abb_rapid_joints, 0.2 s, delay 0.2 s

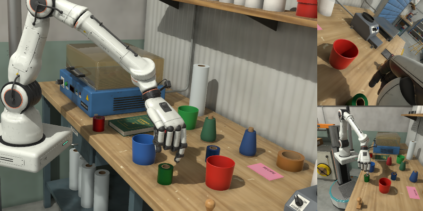R joints -4 9 115 -52 36 59, 638 -22 113, -1 0 -100, 85 -53 0, 44, tips 21 21 176, 22 112 178, 9 62 105, -14 57 94, -30 56 85. Torso joints 505. Camera 899 -1310 715, -22 92 -31, 96 26 8
MoveAbsJ [-3.8,9.4,115.5,-52.1,36.2,59.0], vmax, fine, tool0;
g_MoveTo 44.2;
Set_thumb [21.1,21.2,176.1];
Set_index [21.5,111.6,178.0];
Set_middle [8.7,61.8,105.4];
Set_ring [-13.9,57.2,93.9];
Set_little [-30.0,55.6,84.7];
Set_torso [505.0];

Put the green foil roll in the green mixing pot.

MoveAbsJ [-3.7,10.6,116.6,-54.2,34.2,62.5], vmax, fine, tool0;
g_MoveTo 44.0;
Set_index [21.5,111.9,178.0];
Set_middle [8.8,61.8,105.5];
Set_ring [-13.9,57.2,94.0];
Set_little [-30.4,55.6,84.8];
